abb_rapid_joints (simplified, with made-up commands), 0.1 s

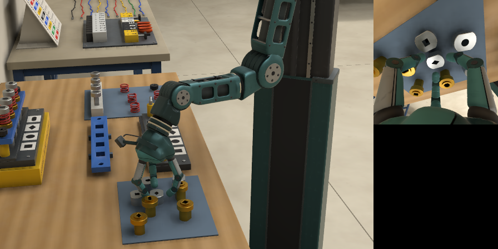R joints 36 5 88 9 -54 167, 409 -221 879, 0 0 -100, -91 42 0, 50, tips 0 -34 153, 29 17 153, -29 17 152. Torso joints 832. Base. Camera 1592 364 1627, -84 -36 -40, -38 92 -1
MoveAbsJ [35.8,4.9,88.5,8.5,-54.4,166.7], v10, fine, tool0;
g_MoveTo 50.5;
Set_thumb [0.0,-33.6,152.7];
Set_index [29.1,16.8,152.7];
Set_middle [-28.9,16.7,152.3];
Set_torso [832.2];
Set_base [0.0,0.0,0.0];

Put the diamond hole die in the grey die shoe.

MoveAbsJ [35.8,5.0,86.1,8.8,-52.0,166.2], v100, fine, tool0;
g_MoveTo 50.1;
Set_thumb [0.0,-33.7,152.6];
Set_index [28.7,16.5,152.9];
Set_middle [-28.8,16.6,153.0];
